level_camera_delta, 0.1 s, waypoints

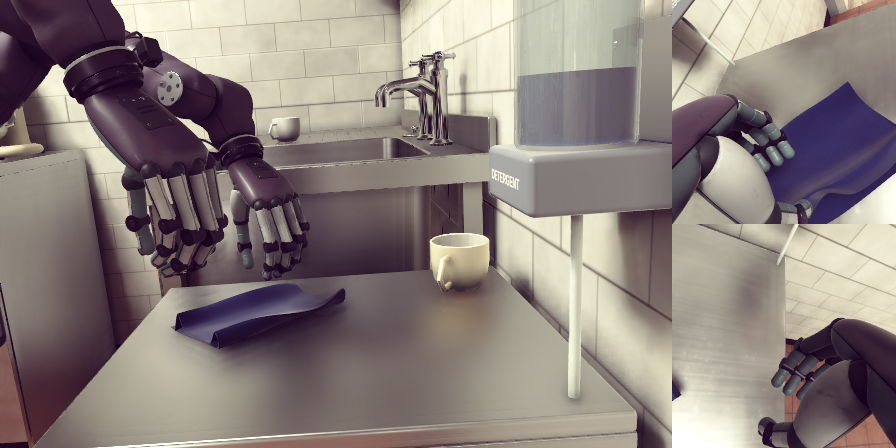R -170 124 521, -19 96 18, 88 25 -41, 32, tips 15 18 140, 21 66 141, 4 65 141, -13 66 136, -27 69 121. L -125 218 776, -4 100 3, -61 -5 79, 45, tips 15 -12 140, 21 -72 141, 4 -72 141, -13 -72 136, -27 -75 121. Camera 281, -2 21 98, 100 7 0

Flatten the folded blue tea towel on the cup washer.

R513473427496489494499t500500500m500501500l499500500 L486532491494496495499t500500500l500500500
